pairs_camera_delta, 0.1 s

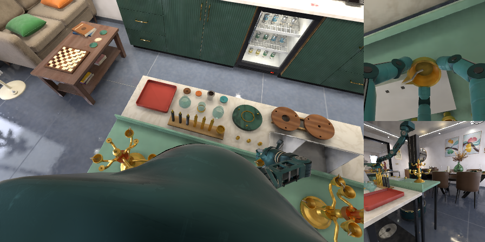R 422 223 835, 0 46 89, 41 81 -42, 40, tips 0 -28 152, 24 14 152, -25 14 152. Base. Camera 1709, 0 -46 -89

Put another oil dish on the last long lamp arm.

position x=+0 y=-2 z=-5 grip=-15 thumb thumb_x=+0 thumb_y=+12 thumb_z=-4 index index_x=-17 index_y=-10 index_z=-7 middle middle_x=+17 middle_y=-9 middle_z=-7 | base forward=+0 left=+0 turn_left=+0.0
